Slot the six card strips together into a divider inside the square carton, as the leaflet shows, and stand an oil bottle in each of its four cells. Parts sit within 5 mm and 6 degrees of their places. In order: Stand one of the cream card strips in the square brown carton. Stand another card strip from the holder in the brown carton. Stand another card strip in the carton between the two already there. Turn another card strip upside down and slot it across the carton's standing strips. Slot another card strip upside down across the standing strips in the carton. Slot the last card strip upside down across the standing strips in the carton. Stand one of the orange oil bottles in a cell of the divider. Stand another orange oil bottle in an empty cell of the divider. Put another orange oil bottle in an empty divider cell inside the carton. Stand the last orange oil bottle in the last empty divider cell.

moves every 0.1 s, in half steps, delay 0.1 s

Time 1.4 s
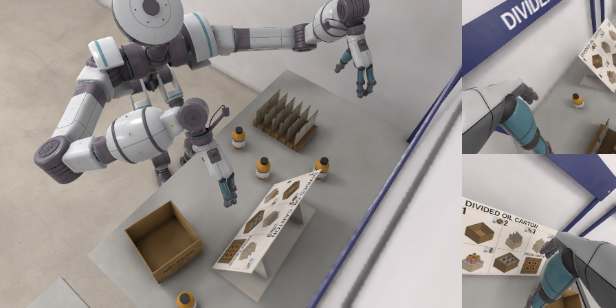C555 R494731380500600500545500411119t521486652i530630654m506630655e373715391 L612715481501600499454501589119t521513652i530370654m506370654e587743581

hold
R500494500e510512499 L500494500
R500480502e520532497 L500480502e499486496
R500462502e528534500 L498464502e499472494
R498450500e533524504 L498450502e499462490
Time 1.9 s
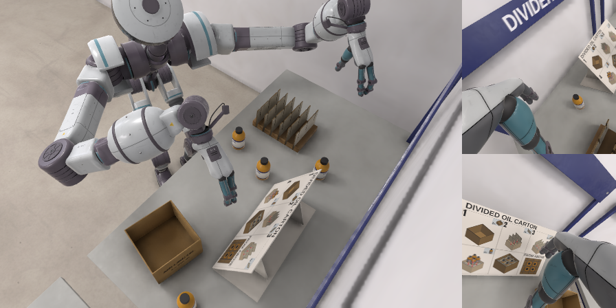C555 R494728380500600500545500411119t521486652i530630654m506630655e375718390 L613712481500600499454501589119t521513652i530370654m506370654e587742580

R498444500498500500500e535514505 L498444500e500458484
R500450500e531506508 L500448500e500460486
R500454498e527498508 L500454498e499462490
R500458498e525496509 L502458498e497462496
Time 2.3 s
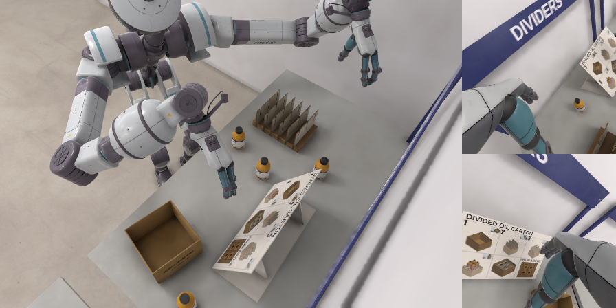C555 R494717381501600500546500411119t521486652i530630654m506630655e382721391 L612701481500600499454501589119t521513652i530370654m506370654e587733577

R502460500e530500510 L502458500e499464494
R502468500500502500500e532508512 L500466500e497470496
R500484498e528518512 L500482498e497476505
R500498498500500502500e521522509 Le497490505
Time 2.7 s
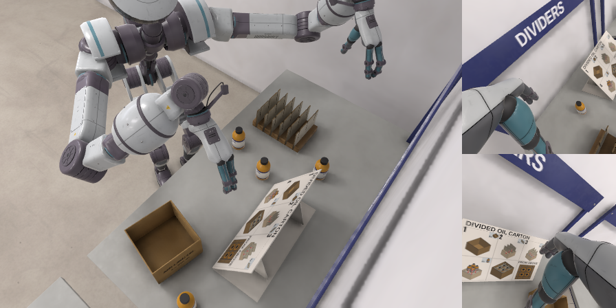C555 R494709380501600500545500411119t521486652i530630654m506630655e388721393 L612692481500600499454501589119t521513652i530370654m506370654e587726576

L502502498
hold
R500498500
hold
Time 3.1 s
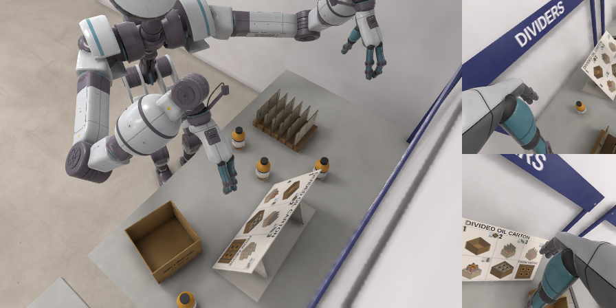C555 R494709380500600500545500411119t521486652i530630654m506630655e390724395 L613693481500600499454501589119t521513652i530370654m506370654e587724576

B499502500
B495507500
B489515500
B483523500
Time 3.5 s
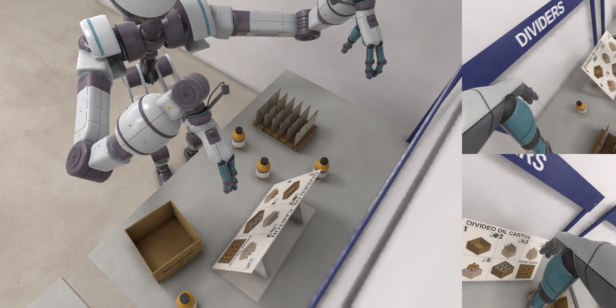C555 R494710381500600500545500411119t521486652i530630654m506630655e391724396 L613693482501600500454501589119t521513652i530370654m506370654e587724577

B479529500
B478531500
B479529500
B482525500
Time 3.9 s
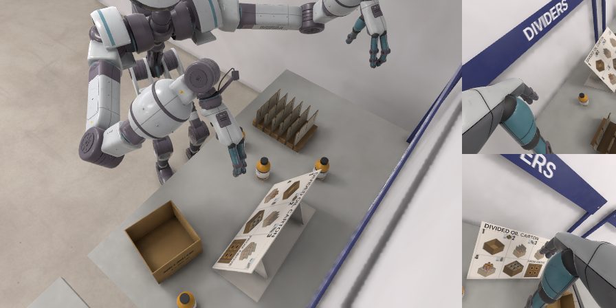C555 R503709398500600500545500411119t521486652i530630654m506630655e399724412 L622693499500600499454501589119t521513652i530370654m506370654e595724593

B487518500
B493510499
hold
hold
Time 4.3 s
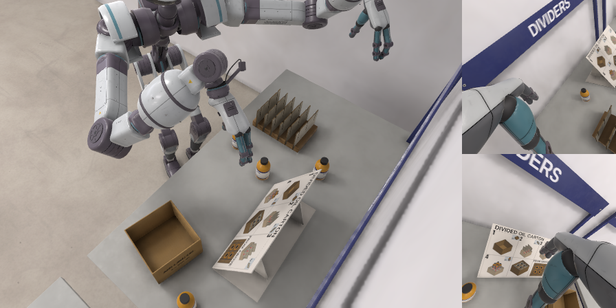C555 R506709404500600500545500411119t521486652i530630654m506630655e402724417 L625693504500600499454501589119t521513652i530370654m506370654e598724599

hold
hold
hold
hold
